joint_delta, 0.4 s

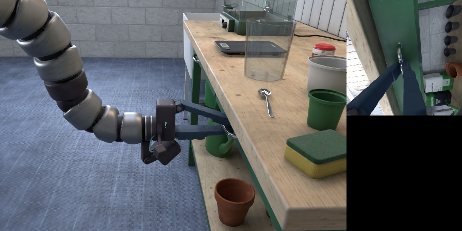R joints 15 26 -15 22 -120 26 82, 776 -252 46, 71 -70 0, 0 0 -100, 10. Torso joints 74. Camera 144 -621 412, 68 60 -42, 67 -74 2

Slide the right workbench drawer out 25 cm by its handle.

R488497496507516503518491
